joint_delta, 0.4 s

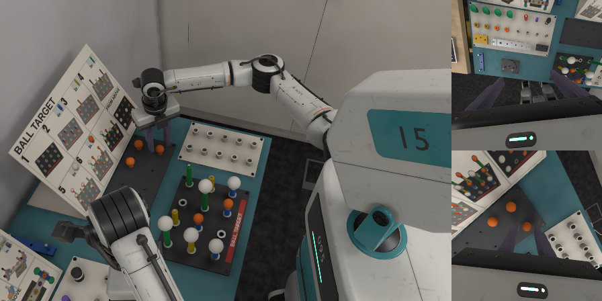R joints 72 66 -76 74 -96 86 -111, 490 -497 903, 0 0 -100, -88 -48 0, 42. L joints 121 14 -90 70 116 -107 60, 470 59 1216, 0 0 -100, 0 -100 0, 128. Torso joints 399. Camera 374 313 1949, -7 -60 -80, -100 4 6

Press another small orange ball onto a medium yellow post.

R474492494491497468499500
